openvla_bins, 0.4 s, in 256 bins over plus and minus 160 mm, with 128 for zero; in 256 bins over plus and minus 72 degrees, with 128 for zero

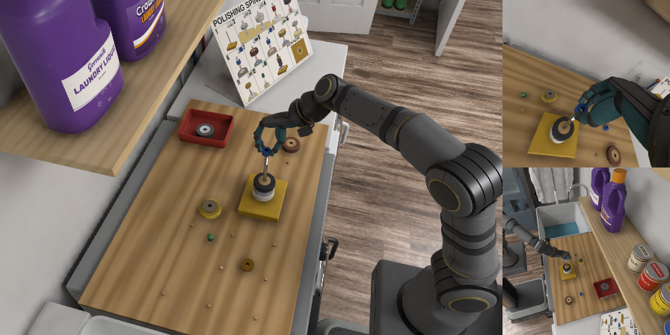R 38 -42 934, -18 79 58, -83 -44 34, 15, tips 13 27 104, 20 54 105, 5 55 105. Base. Camera 902, 3 -64 -76

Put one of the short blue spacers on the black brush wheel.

129 132 132 132 129 127 0 128 128 128 128 128 128 128 128 128 128 128 128
